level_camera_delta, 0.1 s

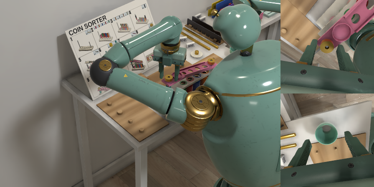R 423 1157 1719, 0 100 0, 65 0 -76, 75. L 100 1059 1357, 0 100 -1, 95 -1 -30, 44. Base. Camera 1241, 0 64 76, 100 0 0

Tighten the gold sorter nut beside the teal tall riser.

R500500500 L500499501500470500500 B500500500
